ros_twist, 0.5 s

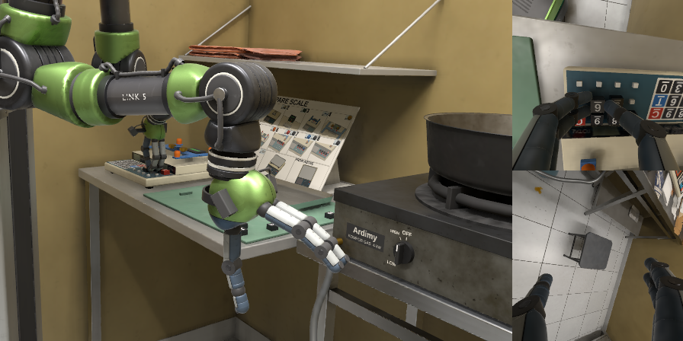R 334 -397 150, 48 -34 -81, 66 -47 59, 126, tips 0 -75 146, 12 74 147, -12 74 147. L 152 666 63, -5 9 -100, -49 87 10, 16, tips 0 17 145, 12 -16 146, -12 -16 146. Base. Camera 185 -1006 423, 17 96 -21, 99 -16 5

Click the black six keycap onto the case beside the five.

right_twist: {linear: {x: 0.000, y: 0.000, z: 0.000}, angular: {x: 0.00, y: 0.00, z: 0.00}}
right_gripper: {position: 0.126}
right_thumb: {thumb_x: 0.000, thumb_y: 0.000, thumb_z: 0.000}
right_index: {index_x: 0.000, index_y: 0.000, index_z: 0.000}
right_middle: {middle_x: 0.000, middle_y: 0.000, middle_z: 0.000}
left_twist: {linear: {x: 0.002, y: 0.004, z: 0.000}, angular: {x: -0.04, y: -0.02, z: -0.04}}
left_gripper: {position: 0.001}
left_thumb: {thumb_x: 0.000, thumb_y: 0.000, thumb_z: 0.000}
left_index: {index_x: 0.000, index_y: 0.000, index_z: 0.000}
left_middle: {middle_x: 0.000, middle_y: 0.000, middle_z: 0.000}
cmd_vel: {linear: {x: 0.000, y: 0.000}, angular: {z: 0.000}}
